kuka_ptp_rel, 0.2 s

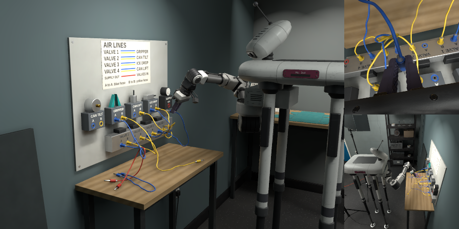R joints 66 110 -58 132 95 -89 72, 647 38 1165, 54 -1 -84, 0 100 -1, 14. Torso joints 661. Base. Camera -270 1587 1491, 50 -84 -19, -86 -51 0

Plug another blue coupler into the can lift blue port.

PTP_REL {A1 -9.69, A2 0.08, A3 -4.47, A4 -5.12, A5 -4.22, A6 -1.61, A7 2.98}
GRIP(0.0)
